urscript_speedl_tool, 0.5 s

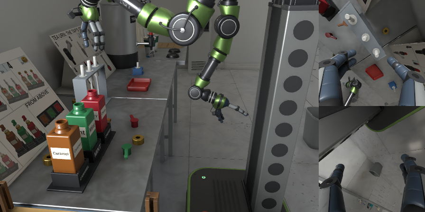R 371 613 1225, 66 75 7, -63 50 60, 126, tips 0 -75 146, 12 74 147, -12 74 147. L -259 191 1012, -1 100 -2, -67 1 74, 72, tips 0 45 146, 12 -44 147, -12 -44 147. Base. Camera 1217, -1 41 91, 100 2 0

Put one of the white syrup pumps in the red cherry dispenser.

speedl(in_tool([0.000, 0.000, 0.000, 0.00, 0.00, 0.00]), a=5) # right
rq_move(0) # right
set_thumb([0.000, 0.000, 0.000]) # right
set_index([0.000, 0.000, 0.000]) # right
set_middle([0.000, 0.000, 0.000]) # right
speedl(in_tool([-0.008, 0.013, 0.006, 0.00, 0.00, 0.02]), a=5) # left
rq_move(109) # left
set_thumb([0.000, 0.000, 0.000]) # left
set_index([0.000, 0.000, 0.000]) # left
set_middle([0.000, 0.000, 0.000]) # left
set_base([0.000, 0.000, 0.000])
